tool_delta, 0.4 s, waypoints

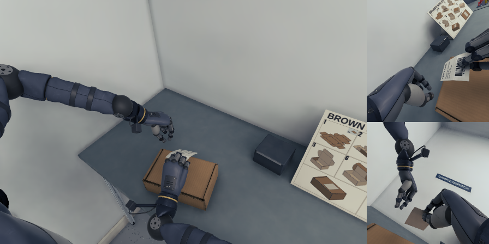R -75 622 471, 21 40 89, 15 -91 38, 0, tips 15 39 124, 17 52 125, 6 44 71, -10 40 62, -21 40 57. L -119 642 580, 9 100 -4, -92 7 -39, 0, tips 15 -37 124, 16 -57 126, 6 -43 74, -10 -40 66, -21 -39 60. Base. Camera 1655, -6 69 72, 100 9 0

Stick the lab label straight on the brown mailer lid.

R499475509498503509501t500503499i501498499m500500500r500500500l500500500 L513493518499500500501t500500500i500500500m500500500r500500500l500500500 B500500500
